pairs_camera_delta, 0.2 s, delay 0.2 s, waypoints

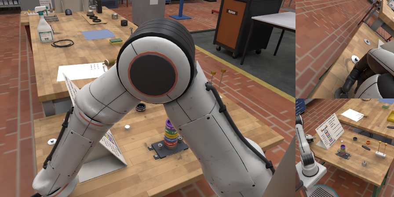R -315 355 758, -3 84 55, -50 -48 72, 0, tips 24 52 154, 26 79 156, 9 62 98, -14 58 87, -30 57 79. Base. Camera 725, 3 -84 -55

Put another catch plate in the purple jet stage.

position x=-1 y=-16 z=-11 thumb thumb_x=+0 thumb_y=+2 thumb_z=+0 index index_x=+0 index_y=+0 index_z=+0 middle middle_x=+0 middle_y=+0 middle_z=+0 ring ring_x=+0 ring_y=+0 ring_z=-1 little little_x=+0 little_y=+0 little_z=+0 | base forward=+0 left=+0 turn_left=+0.0
